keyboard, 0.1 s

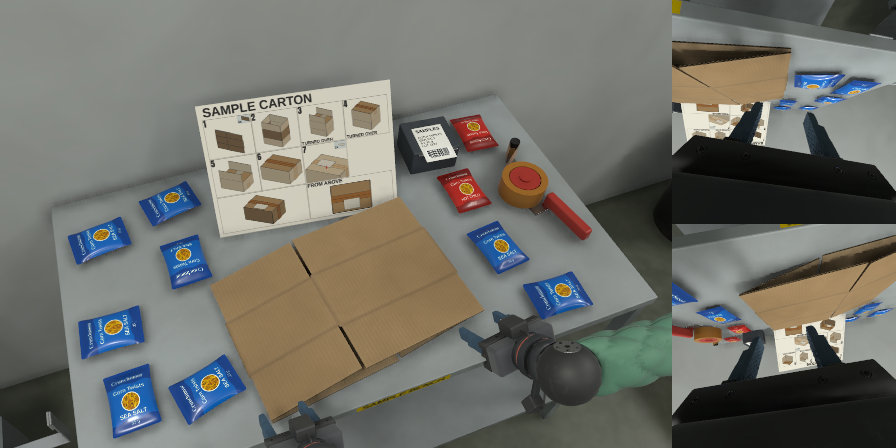R 268 930 484, -35 64 68, -89 0 -46, 60. L -71 981 343, -40 58 71, -91 -16 -38, 58. Base. Camera 1110, 1 80 60, 100 -2 0

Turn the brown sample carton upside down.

L> d4 f2 w2 e2 j3 x7
